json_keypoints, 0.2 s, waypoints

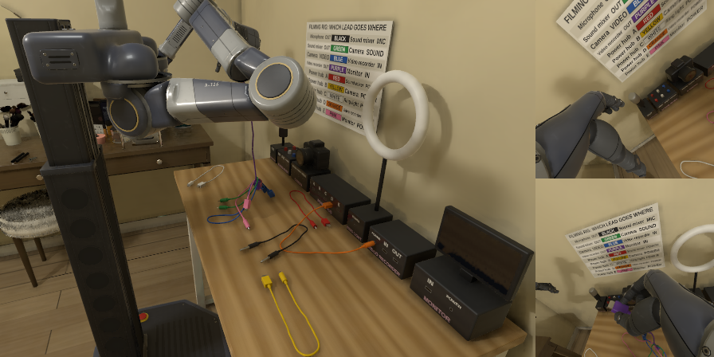R 337 20 496, 7 82 -57, 100 -9 0, 5, tips 16 33 124, 16 59 125, 6 45 62, -10 43 55, -22 42 51. L 390 414 414, 0 0 -100, -100 0 0, 96, tips 15 12 123, 21 -106 124, 4 -106 125, -13 -107 122, -28 -104 102. Base. Camera 131 -900 567, 27 87 -43, 96 -29 0
{"right": {"points": [329.0, -77.9, 564.3, 325.0, 21.4, 495.8, 349.8, 19.2, 495.8], "thumb": [15.5, 32.6, 123.9], "index": [15.8, 59.5, 125.2], "middle": [6.4, 45.3, 62.3], "ring": [-10.5, 43.3, 55.4], "little": [-21.9, 41.5, 50.5]}, "left": {"points": [390.1, 414.1, 533.9, 331.8, 413.9, 414.0, 447.8, 413.9, 413.8], "thumb": [15.0, 12.0, 123.1], "index": [21.1, -105.6, 124.2], "middle": [4.0, -106.2, 125.3], "ring": [-12.6, -106.9, 121.5], "little": [-28.2, -104.4, 102.2]}, "base": [0.0, 0.0, 0.000]}

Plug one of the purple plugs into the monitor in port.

{"right": {"points": [329.0, -78.0, 564.4, 327.5, 21.1, 496.0, 347.4, 19.3, 495.9], "thumb": [20.7, 68.7, 105.9], "index": [23.6, 22.6, 103.3], "middle": [6.4, 44.5, 62.8], "ring": [-10.7, 43.7, 55.2], "little": [-21.1, 40.7, 51.1]}, "left": {"points": [389.7, 414.2, 533.9, 331.6, 414.1, 413.9, 447.6, 414.1, 413.9]}, "base": [0.1, 0.0, 0.001]}
